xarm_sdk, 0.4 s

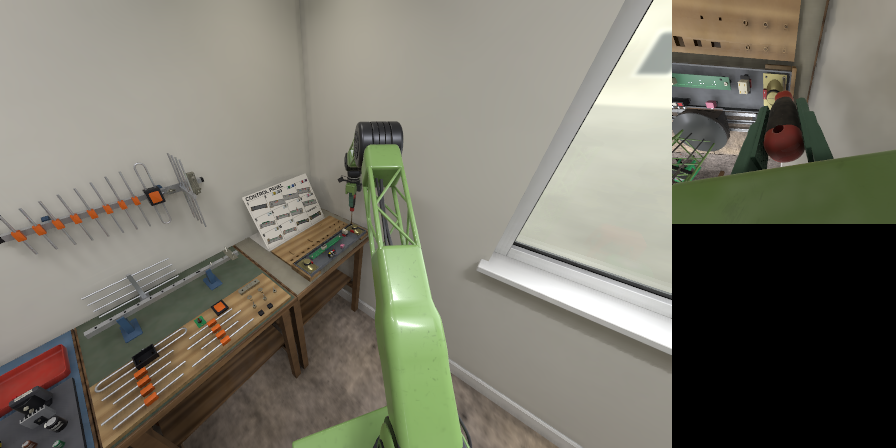R 1033 -217 155, 1 0 -100, 79 -61 1, 32. Base. Camera 24 170 761, 79 -23 -56, -28 -96 0
arm.set_servo_cartesian([1032.7, -216.9, 155.2, 179.7, -0.3, 52.3])
arm.set_gripper_position(258)
base.move(0.0, 0.0, 0.0)

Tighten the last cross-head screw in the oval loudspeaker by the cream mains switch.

arm.set_servo_cartesian([1032.8, -216.9, 151.2, 179.6, -0.4, 28.0])
arm.set_gripper_position(4)
